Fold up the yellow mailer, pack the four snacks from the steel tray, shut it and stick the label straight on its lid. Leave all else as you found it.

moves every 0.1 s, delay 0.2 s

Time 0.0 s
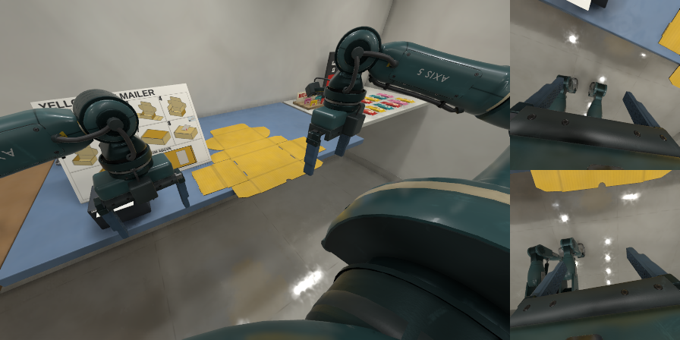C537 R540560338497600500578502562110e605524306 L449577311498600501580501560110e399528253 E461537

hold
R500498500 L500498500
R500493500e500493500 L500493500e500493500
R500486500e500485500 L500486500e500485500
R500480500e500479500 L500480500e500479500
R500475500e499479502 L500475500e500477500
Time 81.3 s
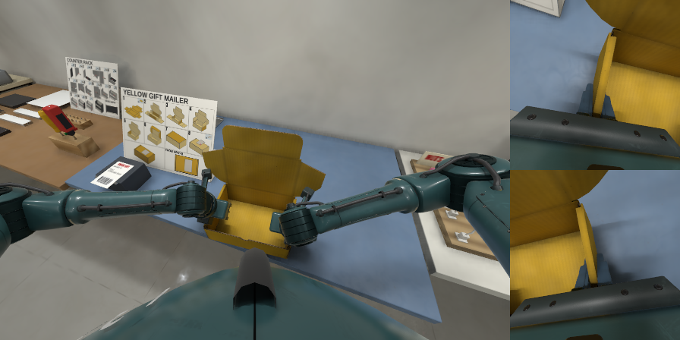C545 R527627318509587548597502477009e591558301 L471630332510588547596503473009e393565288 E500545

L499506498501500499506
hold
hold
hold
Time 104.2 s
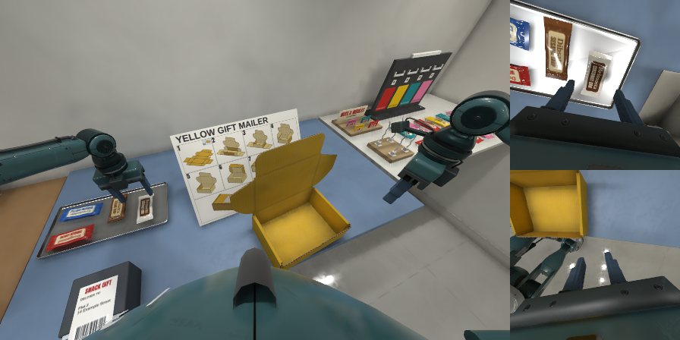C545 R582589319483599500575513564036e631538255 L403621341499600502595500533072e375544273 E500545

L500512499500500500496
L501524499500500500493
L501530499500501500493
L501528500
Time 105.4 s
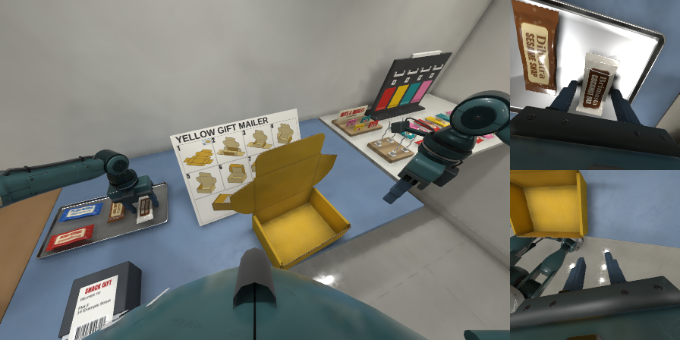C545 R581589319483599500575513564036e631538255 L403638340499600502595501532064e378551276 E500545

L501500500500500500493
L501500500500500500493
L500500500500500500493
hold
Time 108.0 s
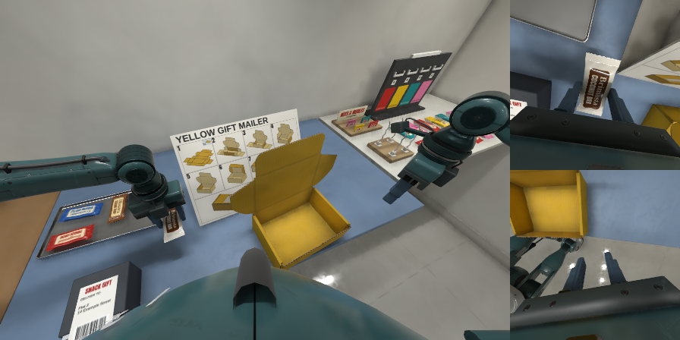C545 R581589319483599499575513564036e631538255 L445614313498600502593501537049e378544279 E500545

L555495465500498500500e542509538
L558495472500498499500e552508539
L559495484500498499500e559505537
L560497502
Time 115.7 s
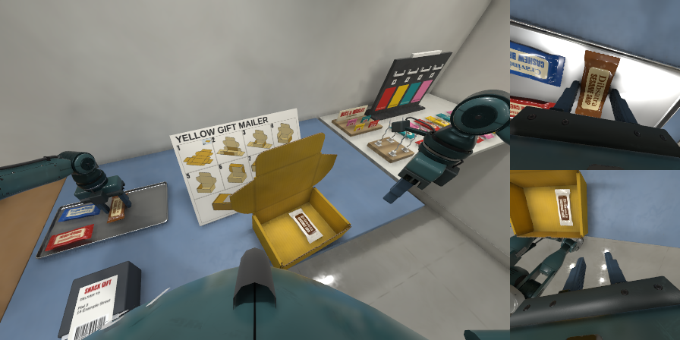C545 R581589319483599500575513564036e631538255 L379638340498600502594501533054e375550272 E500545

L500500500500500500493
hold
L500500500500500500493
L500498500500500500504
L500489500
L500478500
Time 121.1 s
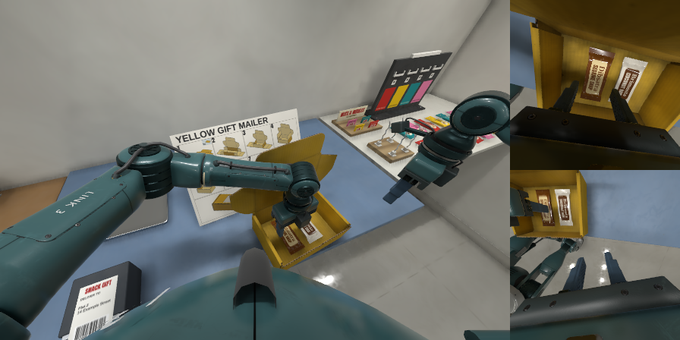C545 R581589319483599499575513564036e631538255 L525622315499600502591500542058e450558308 E500545

L448487471499507500503
L441497469499508500500
L440500471499509501500
L439501480499512501500
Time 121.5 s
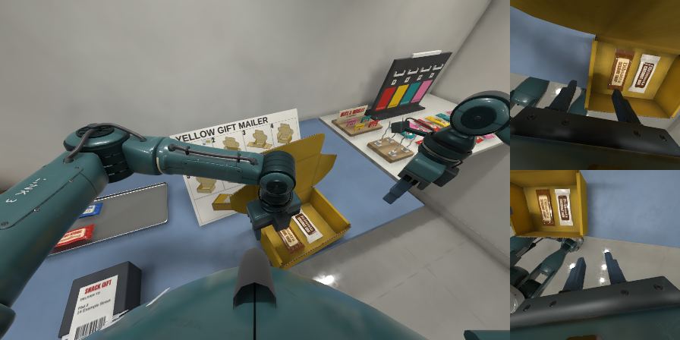C545 R581589319483599499575513564036e631538255 L507611304499600502594500534065e434550310 E500545

L436502489500516501500e437491477
L434504498500519501500e434489469
L434506505499520501505e435490461
L433507508499521501500e438491453
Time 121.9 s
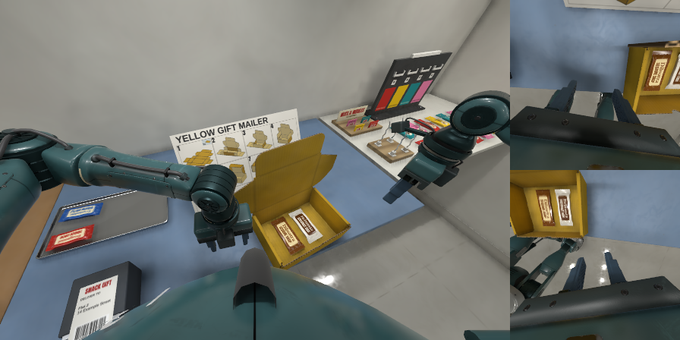C545 R582589319483599500575513564036e631538255 L481611297499600503599500515065e408548303 E500545

L433506509500521501500e445489448
L434506509500521501500e453491445
L435505509500521501500e462493444
L435505509500521501500e469492445
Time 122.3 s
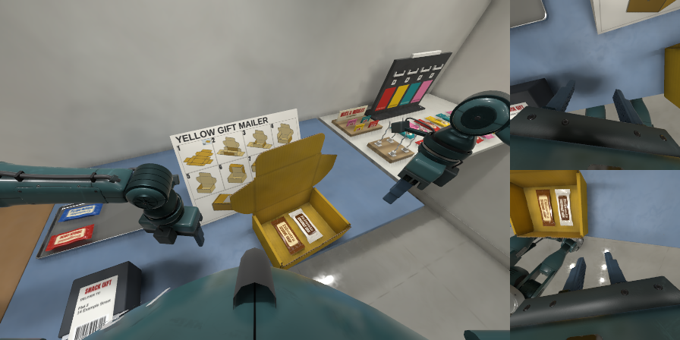C545 R582589319483599499575513564036e631538255 L453614300500600503599501484070e382544284 E500545

L434506509500521500500
L435505509500521500500
L435505509500521501500
L436506510500521501500
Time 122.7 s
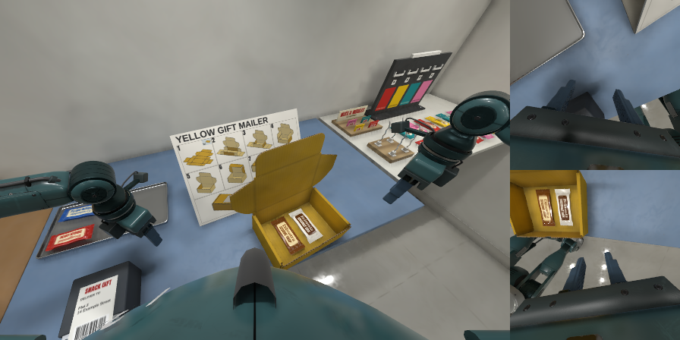C545 R582589319483599499575513564036e631538255 L425616303501600503590500455070e368541260 E500545

L436506510500522501500
L436506509500522501500
L436505510500522501504
L436505510500521500500
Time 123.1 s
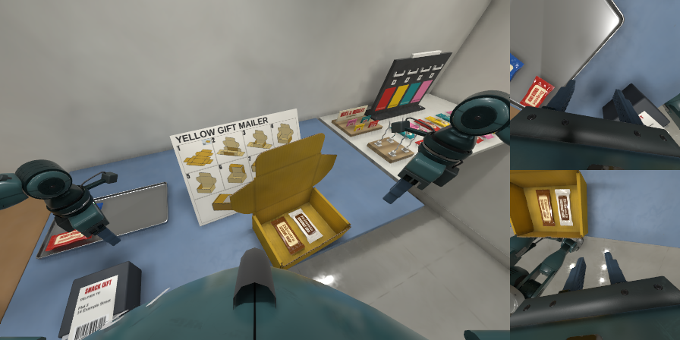C545 R582589319483599500575513564036e631538255 L397618307501600502572501430070e365540245 E500545

L435505509500521500500
L435505509501521501500
L440504508501520501500
L461503505501513501500
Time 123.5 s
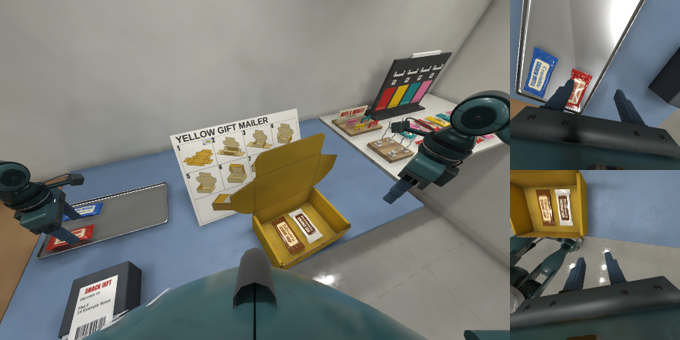C545 R582589319483599500575513564036e631538255 L369621310503600502547500412074e364540241 E500545

L486501502500506501503
hold
L501499501500500501495
hold
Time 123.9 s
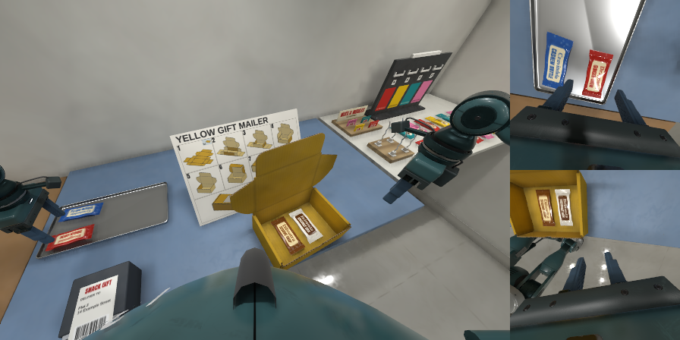C545 R582589319483599500575513564036e631538255 L355622312502600502533501406077e364540243 E500545

hold
hold
L501513501500500500494
L501525501
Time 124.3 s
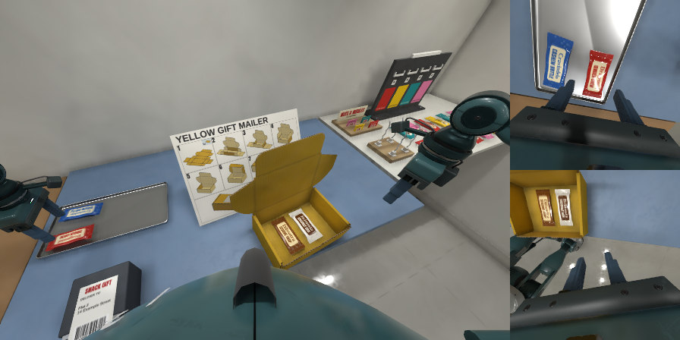C545 R582589319483599500575513564036e631538255 L355622312502600502533501406072e364540243 E500545

L501530501500500499494e501502514
L501529501
L500523502
L501519500
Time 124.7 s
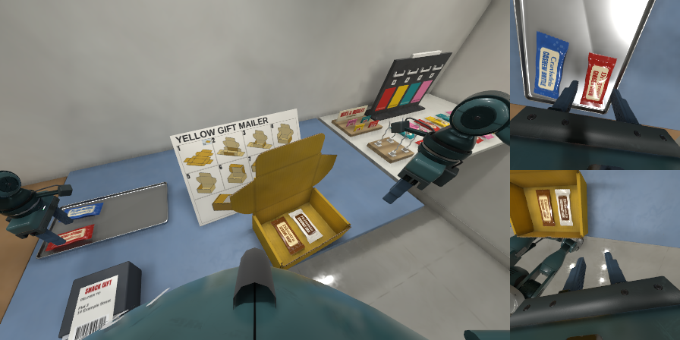C545 R581589319483599500575513564036e631538255 L356632312503600502533501406060e365542247 E500545

L500510500
hold
hold
L501500500500500500493
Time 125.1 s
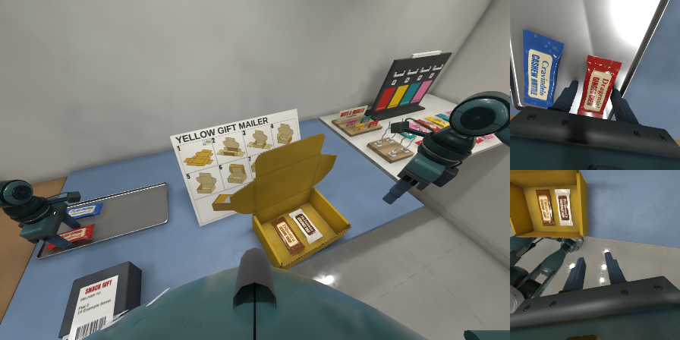C545 R581589319483599499575513564036e631538255 L356638312503600502533501406060e366543251 E500545

hold
L500500500500500500493
L500500500500500500493
L500500500500500500493
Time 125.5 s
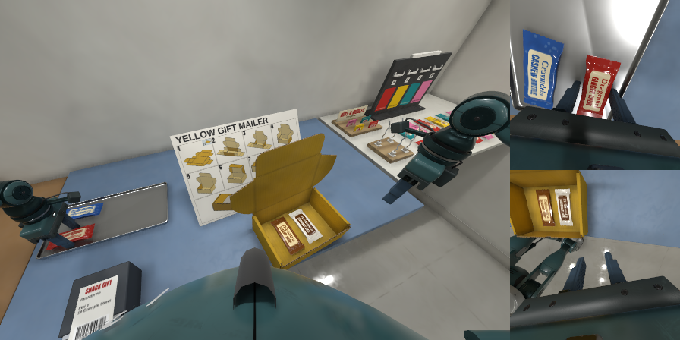C545 R581589319483599499575513564036e631538255 L356638312503600502533501406050e366543251 E500545

hold
L500498500
L500488500
L499477501
L499472500
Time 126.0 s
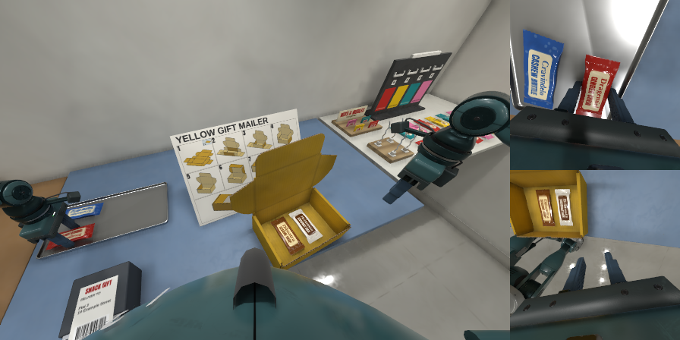C545 R582589319483599499575513564036e631538255 L356638312503600502533501406049e366543251 E500545

L500475499
L500484500
L500494500
hold
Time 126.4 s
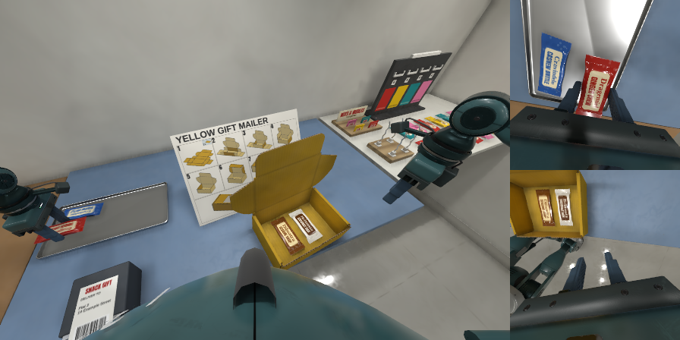C545 R582589319483599500575513564036e631538255 L356627312502600502533501406049e365541246 E500545

hold
L522486496500496500500
L544473493500491500500
L558476491500484501500
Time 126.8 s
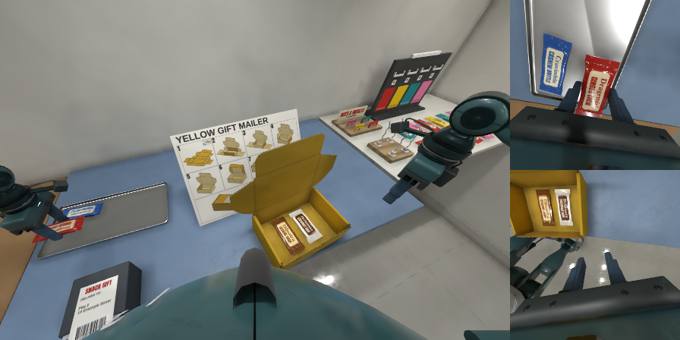C545 R582589319483599499575513564036e631538255 L357626312503600502534501406049e365541246 E500545

L563488490500478500500
L564495489499476499500
L565496488499475499500
L567496488500474500500
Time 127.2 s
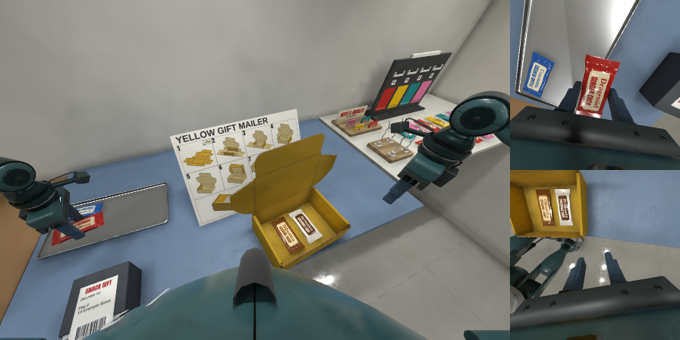C545 R581589319483599499575513564036e631538255 L382618308501600503556502417049e364539240 E500545

L567496489500474500500
L566496489500475499500e505500530
L565495489499475499500e507500537
L566495489500474499500e513501545
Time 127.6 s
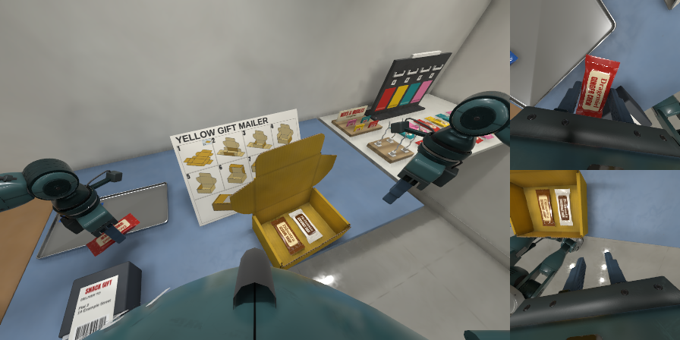C545 R581589319483599500575513564036e631538255 L410616304500600503583502444049e365540246 E500545

L566496489500474499500e518503550
L565496489500474499500
L564496489499474499500
L565496489499474499500
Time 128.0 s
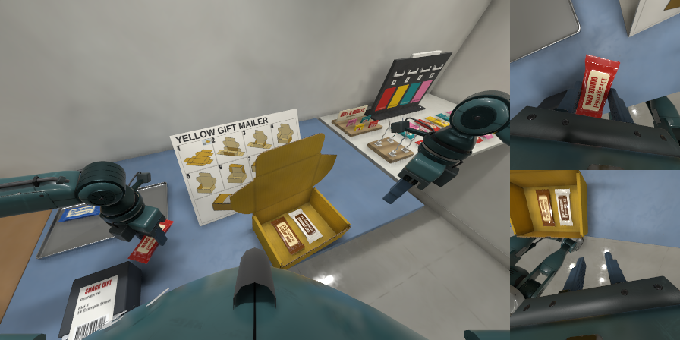C545 R581589319483599500575513564036e631538255 L438614300499600503597502477049e370540264 E500545

L565496489500474500500
L565496490500474500500e558509553
L565496492500475499500e560509545
L565496498500480499500e563509537
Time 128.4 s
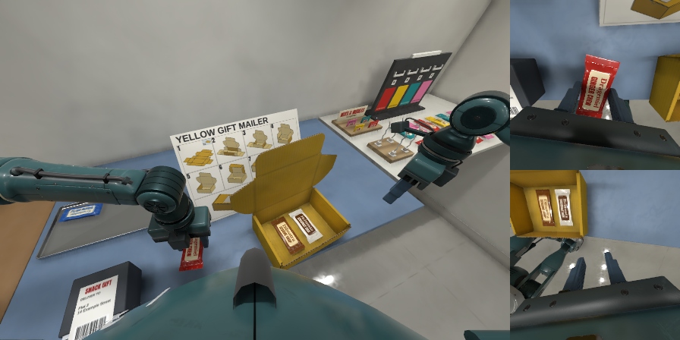C545 R582589319483599500575513564036e631538255 L466612296498600502599502515049e387545289 E500545

L565497507500484499500e564506530
L563498518500491499500
L561499526500496499500
L559499530
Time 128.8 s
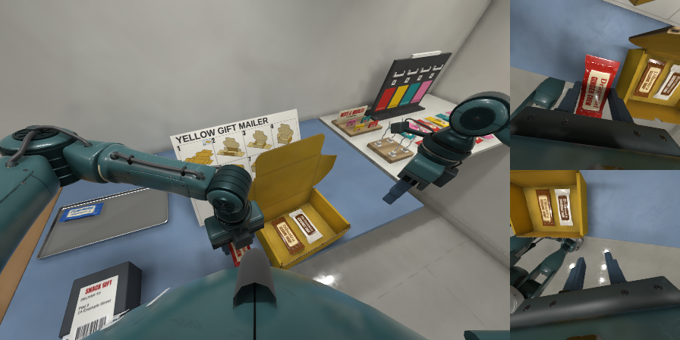C545 R582589319483599499575513564036e631537255 L493611297498600501591502541049e414548306 E500545

L558499532
L557500532
L558502532
L556509532e558501491
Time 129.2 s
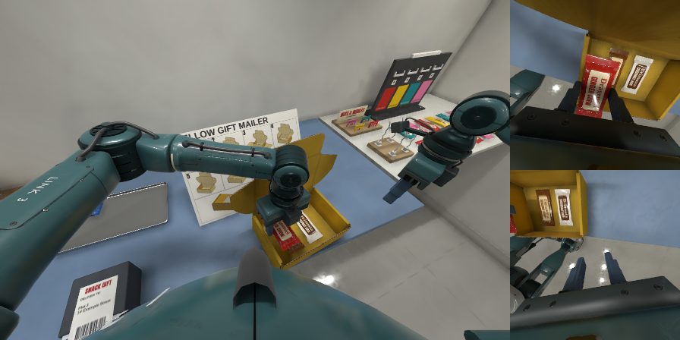C545 R581589319483599500575513564036e631538255 L519610310498600501590502543049e439549311 E500545

L549519531
L529538524
L510552516
L499545509
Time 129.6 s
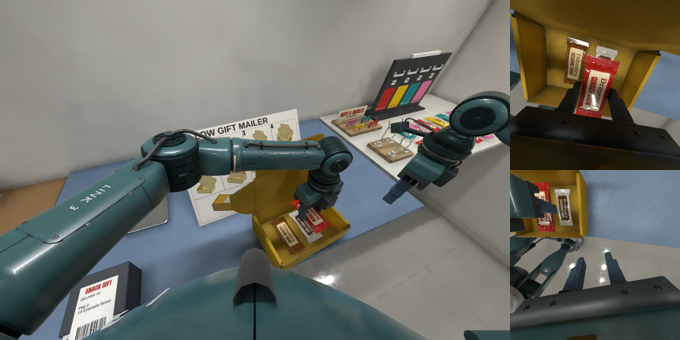C545 R581589319483599500575513564036e631538255 L541616322498600500590502543049e464551307 E500545

L498527505
L498512502
hold
hold
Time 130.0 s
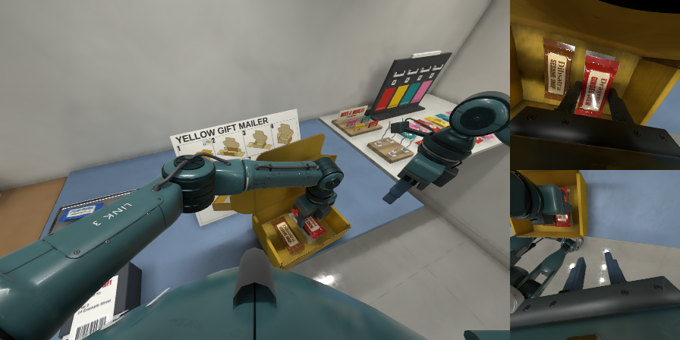C545 R581589319483599500575513564036e631538255 L542632325498600501590501543049e470560303 E500545

hold
L500500501500500500514
L500500501500500500509
hold
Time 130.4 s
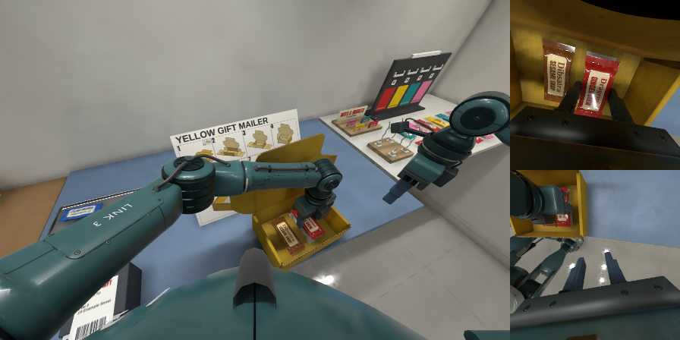C545 R581589319483599500575513564036e631538255 L541632325498600501590501543049e470561302 E500545

hold
L500495499
L500474497e496484507
L497452494e489473512
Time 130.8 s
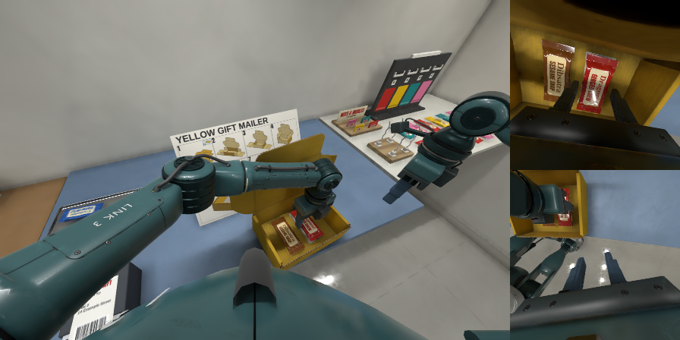C545 R582589319483599500575513564036e631538255 L542632325498600501590501543058e470561302 E500545

L483450487500502500504e473472516
L466462479500504501500e458482515
L451479473500505501500e447490513
L444492470500506500500e442494509
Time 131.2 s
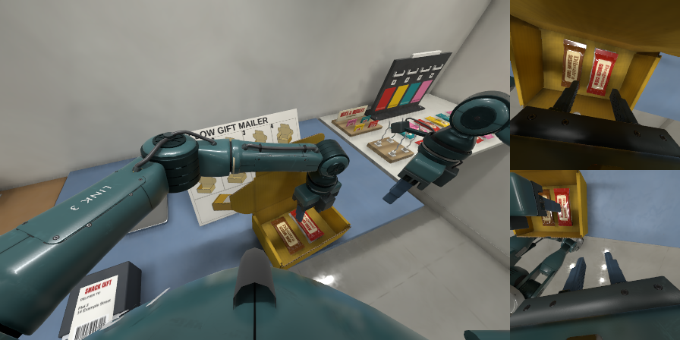C545 R581589319483599499575513564036e631538255 L537615321499600502591501541062e464552307 E500545

L441499468499506500500
L441500468499506501503
L441501469499506501500
L441501472499507501500
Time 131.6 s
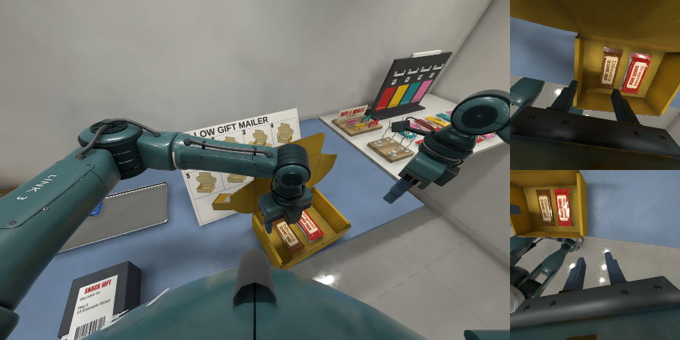C545 R581588319483599499575513564036e631538255 L514610308499600503594500533065e440548311 E500545

L438502482499510501500e440495484
L435504494499514501500e436492477
L436505506499517501500e436490471
L437505513499519501505
